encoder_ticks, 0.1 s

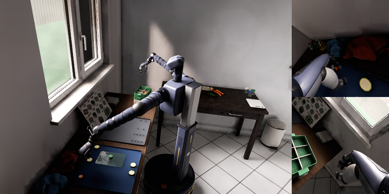R joints 88 32 -56 42 89 -84 -44, 706 -284 290, 0 0 -100, 61 79 0, 14, tips 15 32 125, 21 61 125, 4 61 126, -12 62 122, -28 63 109. L joints 58 114 -100 74 77 -33 64, 156 851 86, 1 -1 -100, -9 -100 1, 18, tips 15 -23 124, 15 -70 125, 7 -43 74, -10 -40 66, -21 -39 59. Torso joints 680. Base. Camera -829 1375 1119, 59 -67 -45, -73 -68 5
3054,2409,1415,2529,3065,1092,1553,14,15,32,125,21,61,125,4,61,126,-12,62,122,-28,63,109,2712,3345,915,2885,2928,1674,2780,18,15,-23,124,15,-70,125,7,-43,74,-10,-40,66,-21,-39,59,680,0,0,2048

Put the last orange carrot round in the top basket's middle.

3054,2408,1415,2527,3065,1092,1552,13,15,33,124,21,61,125,4,61,126,-12,61,122,-28,63,109,2743,3289,839,2730,3052,1693,2691,18,15,-23,124,15,-69,125,7,-43,74,-10,-40,66,-21,-39,59,680,0,0,2048
